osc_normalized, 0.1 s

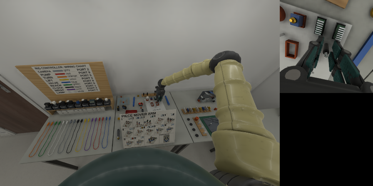R 809 -284 47, 0 0 -100, 9 -100 0, 23. Base. Head -5 45. Camera 132 -8 846, 70 -6 -71, -9 -100 0

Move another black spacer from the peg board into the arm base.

[-0.004, 0.000, 0.046, 0.000, 0.000, 0.000, 0.57, 0.000, 0.000, 0.000, 0.000, 0.000]
